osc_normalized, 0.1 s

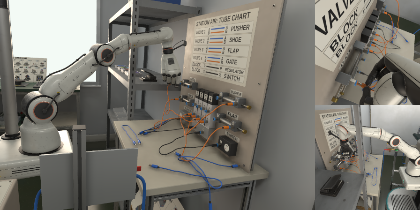R 794 137 1115, 34 40 -85, -20 -85 -48, 0, tips 26 53 155, 26 77 157, 10 64 88, -14 61 79, -32 60 72. Base. Camera 74 -988 1311, 46 85 -24, 88 -46 8

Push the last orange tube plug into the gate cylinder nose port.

[0.000, 0.000, 0.000, 0.000, 0.000, 0.000, 1.00, 0.000, 0.000, 0.000, 0.000, 0.000, 0.000, 0.000, 0.000, 0.008, 0.000, 0.000, 0.000, 0.000, 0.000, 0.000, 0.000, 0.000, 0.000]
